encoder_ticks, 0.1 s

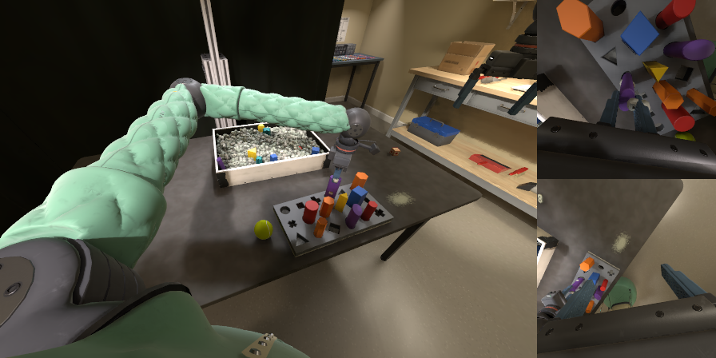R joints 91 44 -65 90 -90 116 -135, 834 -305 399, 0 0 -100, 0 -100 0, 110. L joints 94 31 -96 111 91 -85 -12, 690 9 143, 0 0 -100, -100 3 0, 24. Torso joints 573. Base. Head 24 42. Camera 140 32 588, 67 31 -68, 41 -91 -1
3088,2554,1307,3067,1029,3363,516,110,3113,2406,958,3311,3082,1083,1908,24,573,0,0,2048,2324,2528

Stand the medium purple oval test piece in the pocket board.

3088,2554,1307,3067,1029,3363,516,110,3113,2406,958,3311,3081,1083,1909,13,573,0,0,2048,2323,2528
